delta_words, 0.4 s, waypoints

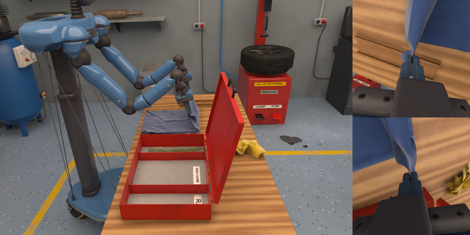R 49 685 1412, 29 96 -1, 96 -29 -2, 2. L 60 685 1747, 29 96 -1, -96 29 2, 2. Base. Camera 834, -2 45 89, 100 4 0

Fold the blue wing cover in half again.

R up 43 tipaway 0 open 1 L up 43 open 2
